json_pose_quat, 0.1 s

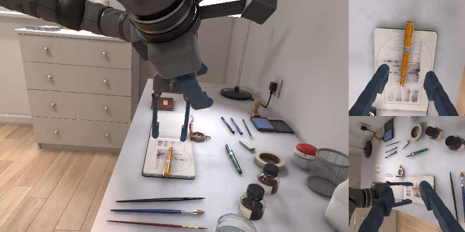R 702 -104 294, 38 68 -63, 12 -71 -70, 44. L 678 116 91, 0 -5 -100, -99 15 -1, 60. Camera 636 -484 400, 8 92 -39, 100 -5 8
{"right": {"position": [0.702, -0.104, 0.294], "rotation": [0.382, -0.902, 0.021, -0.201], "gripper": 0.044}, "left": {"position": [0.678, 0.116, 0.091], "rotation": [0.017, 0.650, -0.760, 0.019], "gripper": 0.060}}

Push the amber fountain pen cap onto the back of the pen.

{"left": {"position": [0.678, 0.115, 0.144], "rotation": [0.020, 0.650, -0.759, 0.018]}}
